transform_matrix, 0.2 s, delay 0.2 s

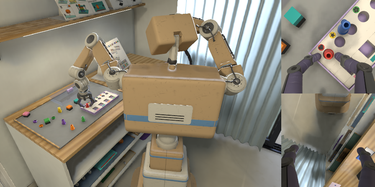R 406 -51 1080, 0 0 -100, 0 100 0, 126, tips 0 -74 146, 0 74 147. L 221 556 820, 30 14 -94, 35 -94 -2, 29, tips 0 22 145, 0 -23 146. Base. Camera -800 24 1600, 83 13 -54, 14 -99 -2
right matrix: -1.000 0.000 -0.002 0.406 0.000 1.000 -0.002 -0.051 0.002 -0.002 -1.000 1.080; gripper: 0.126; thumb: 0.000 -0.074 0.146; index: 0.000 0.074 0.147
left matrix: 0.888 0.350 0.299 0.221 0.323 -0.937 0.136 0.556 0.327 -0.024 -0.945 0.820; gripper: 0.029; thumb: 0.000 0.022 0.145; index: 0.000 -0.023 0.146
base: 0.000 0.000 0.000

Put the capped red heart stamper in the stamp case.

right matrix: -1.000 0.000 -0.002 0.407 0.000 1.000 -0.002 -0.051 0.002 -0.002 -1.000 1.080
left matrix: 0.888 0.349 0.298 0.221 0.323 -0.937 0.136 0.556 0.327 -0.024 -0.945 0.832; gripper: 0.000; thumb: 0.000 0.007 0.140; index: 0.000 0.003 0.136
